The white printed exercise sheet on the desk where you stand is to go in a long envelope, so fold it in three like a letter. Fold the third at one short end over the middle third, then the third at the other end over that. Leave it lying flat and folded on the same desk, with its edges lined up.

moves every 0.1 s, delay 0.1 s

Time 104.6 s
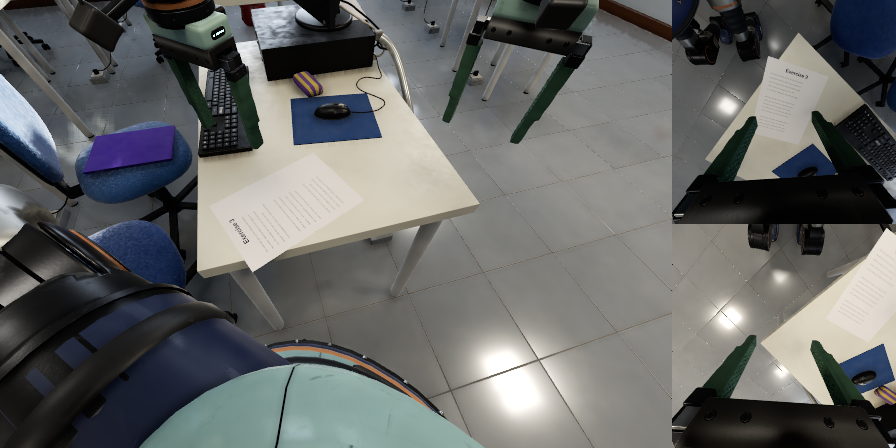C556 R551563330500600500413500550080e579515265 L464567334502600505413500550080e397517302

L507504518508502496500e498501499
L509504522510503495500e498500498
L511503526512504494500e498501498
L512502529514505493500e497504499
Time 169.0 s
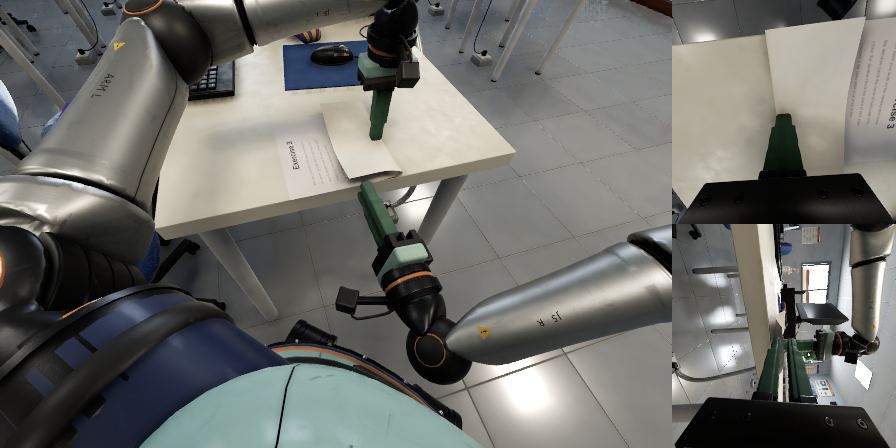C556 R512584321473500596513401504009e584541272 L518589359500600500404500473000e452540336

R500500501498500506491
R501499501497500512500
R501499501496501515500
R501499501495501516500
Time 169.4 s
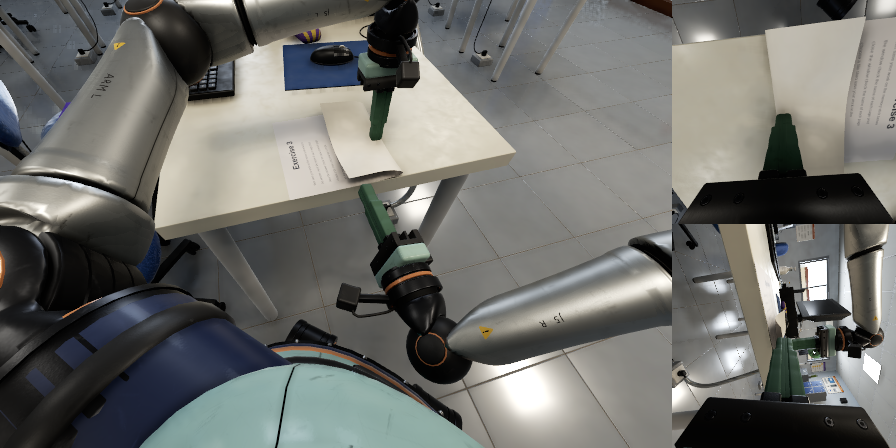C556 R512584322473500596528404508000e587544271 L518589359500600500404500473000e452540336

R501499501495500517500
R501499501496500517500
R501499501496500517500
R501499501495500517500
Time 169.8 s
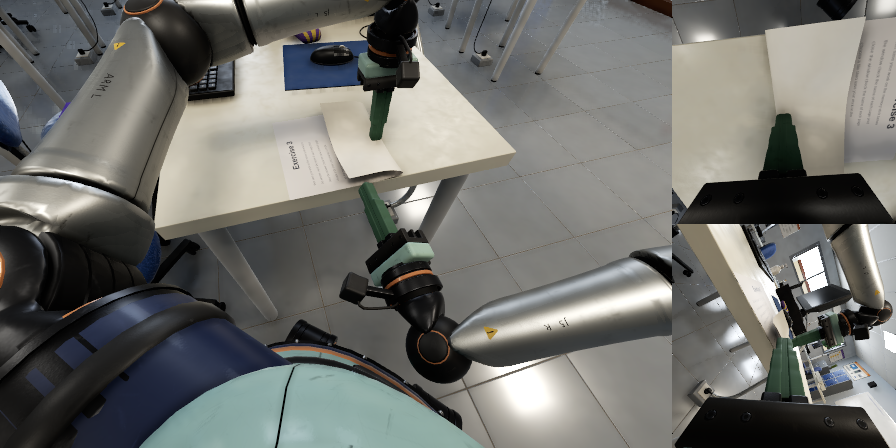C556 R512583322474499596552416514000e591550269 L518589359500600500404500473000e452540336

R501499501495500517500
R501498501495500517500
R501499501495500517500e506507496
R502499501495500517500
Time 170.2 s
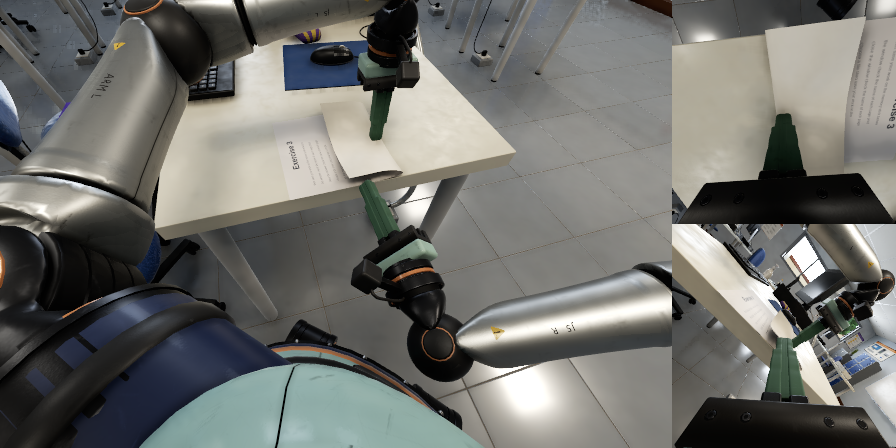C556 R513583322474500597572433520000e594554267 L518589359500600500404500473000e452540336

R501499501495500517500
R501499501495500517500
R501499501496500517500
R501499501496500517500
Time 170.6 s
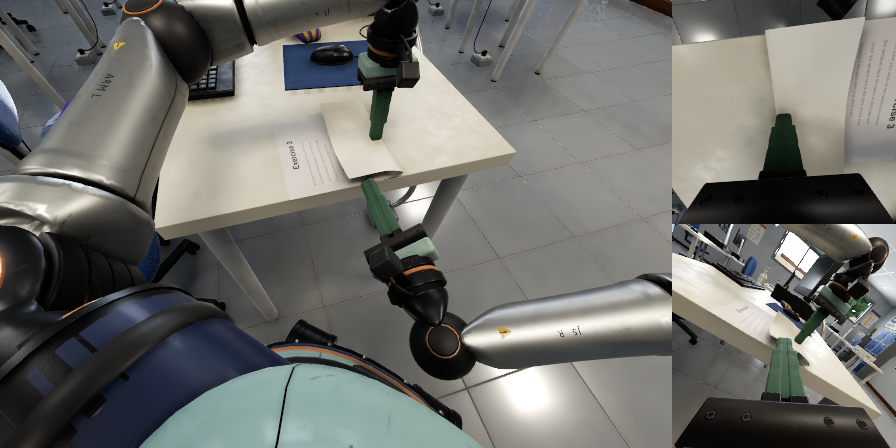C556 R513582322474500597587456524000e596560264 L518589359500600500404500473000e452539336

R501499501495500517500
R501499501495500516500
R501499501495500516500
R502499501495500517500
